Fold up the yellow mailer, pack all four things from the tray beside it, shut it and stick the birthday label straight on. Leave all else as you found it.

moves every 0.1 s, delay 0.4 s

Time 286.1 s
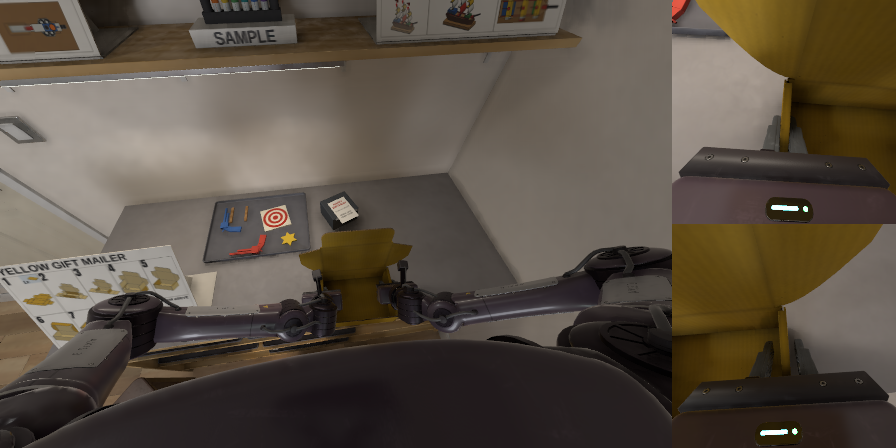C555 R542685318494582557599500510030e613583279 L488685312494581558600501510009e409606267 E491554

Re507509495 Le496521494
Re506510495 Le496522494
Re506510494 Le497523493
Re506510494 Le498523493
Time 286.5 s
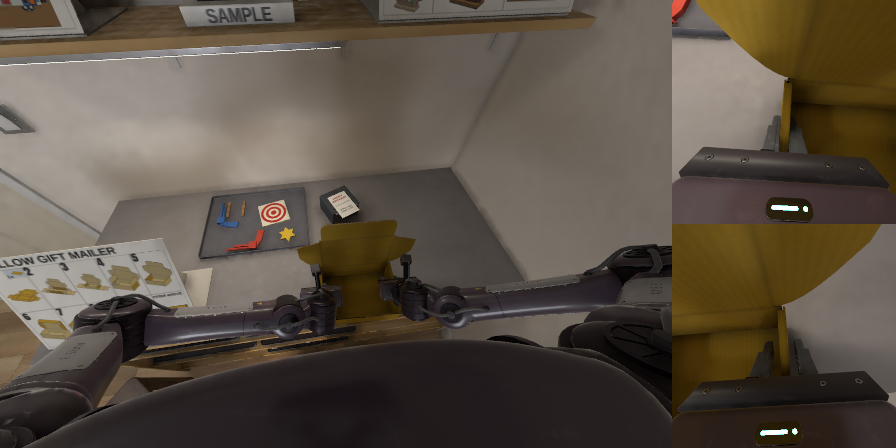C555 R542677318494582557599500510030e616578277 L488678312494581558600501510009e407604265 E491554

Re505510495 Le499524493
R499500499e505511495 Le499525492
Re505511495 Le500524493
Re504509496 Le501520494
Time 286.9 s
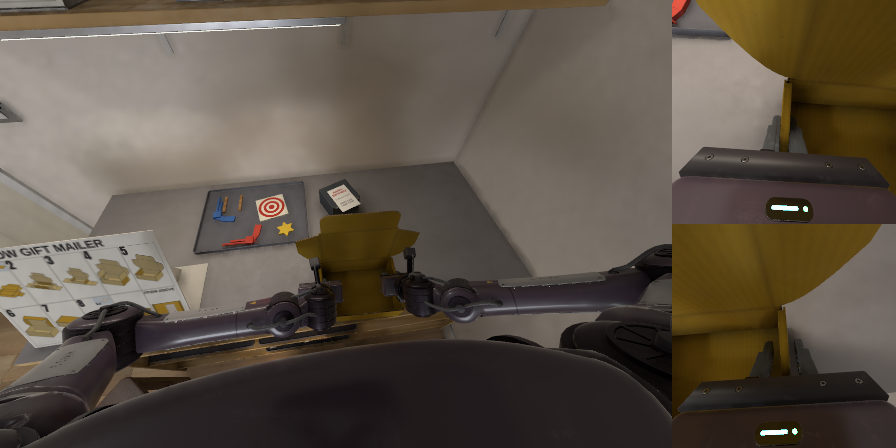C555 R542667319494582557599500510030e620573274 L488668312494581558600501510009e404607261 E491554

Re502507497 Le502517494
Re501506498 L500501499e502514495
Le501511497
hold
